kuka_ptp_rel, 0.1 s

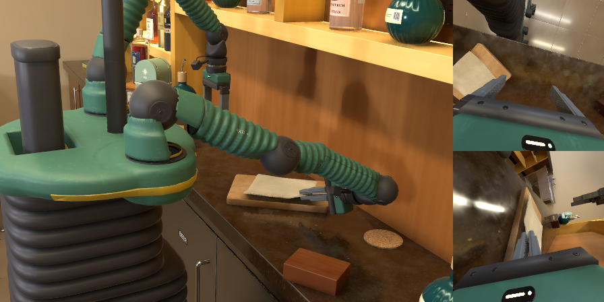R joints 7 109 -39 10 -82 -106 146, 557 -71 53, -27 90 -36, -5 36 93, 6. L joints 21 22 8 115 -4 44 -11, 438 293 208, 0 0 -100, 0 100 0, 110. Torso joints 838. Base. Camera -304 -1259 681, 43 84 -33, 90 -44 2

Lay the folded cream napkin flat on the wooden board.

R: PTP_REL {A1 0.13, A2 0.12, A3 0.00, A4 -0.30, A5 0.00, A6 0.00, A7 0.13}
R: GRIP(0.0)
L: PTP_REL {A1 -0.04, A2 -0.05, A3 0.00, A4 0.04, A5 -0.01, A6 -0.01, A7 0.05}
